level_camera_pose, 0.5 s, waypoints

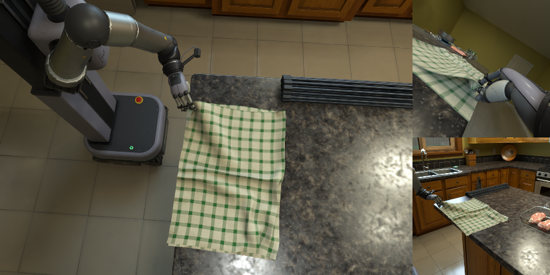R -48 819 383, 36 78 -51, 2 -55 -83, 0, tips 13 47 99, 19 47 105, 4 30 100, -11 38 102. Camera 1767, 0 95 33, 100 0 0
R488705346536578449502445417000t500500500i500500500m500500500r500500500

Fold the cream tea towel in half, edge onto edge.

R487707348537576447501442418000t505522483i497478489m500497498r500501500
